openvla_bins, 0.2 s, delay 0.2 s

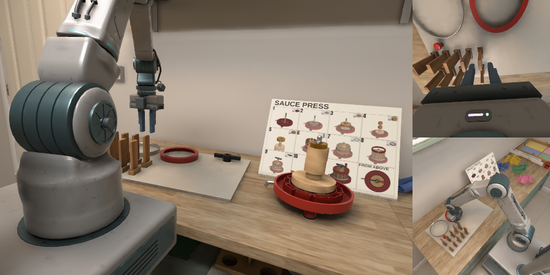R -211 -31 877, -4 97 24, 94 12 -32, 30. Base. Camera 344, 4 -97 -24

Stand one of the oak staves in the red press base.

128 128 128 128 128 128 68 128 128 128
